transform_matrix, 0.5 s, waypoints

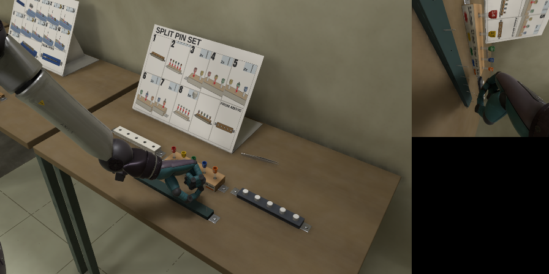R 569 64 42, 20 -74 -64, 97 26 1, 0, tips 18 40 106, 19 51 108, 7 43 66, -10 41 59, -21 40 53. Base. Camera 181 -442 725, 50 62 -61, 78 -63 0
matrix: -0.164 0.965 0.204 0.569 0.619 0.262 -0.740 0.064 -0.768 0.005 -0.641 0.042; gripper: 0.000; thumb: 0.018 0.040 0.106; index: 0.019 0.051 0.108; middle: 0.007 0.043 0.066; ring: -0.010 0.041 0.059; little: -0.021 0.040 0.053
base: 0.000 0.000 0.000

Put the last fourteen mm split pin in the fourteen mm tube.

matrix: -0.164 0.965 0.203 0.601 0.620 0.261 -0.740 0.166 -0.768 0.005 -0.641 0.080; thumb: 0.018 0.044 0.104; index: 0.020 0.047 0.105; middle: 0.007 0.044 0.064; ring: -0.010 0.042 0.057
